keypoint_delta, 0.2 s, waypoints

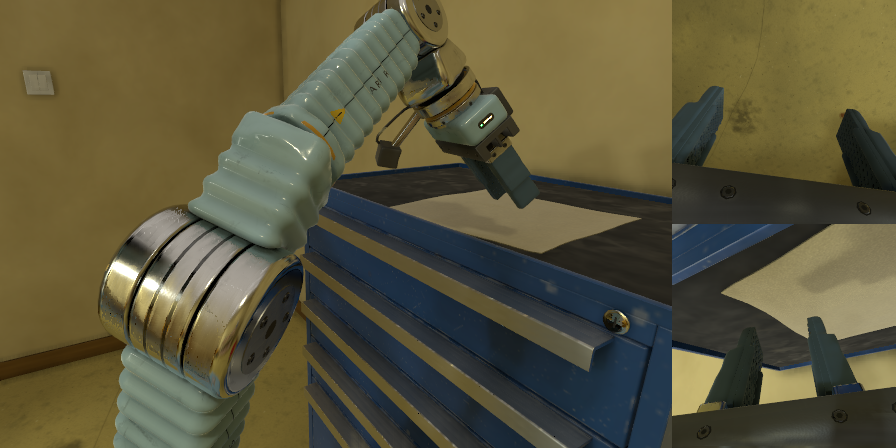R 208 101 482, 64 76 13, -21 1 98, 39. L -707 191 421, 0 100 0, -87 0 -50, 94. Camera 1126, 0 29 96, 100 0 0

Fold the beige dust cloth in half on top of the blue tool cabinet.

R487505465498490466530490450 L500500500500500500500500500
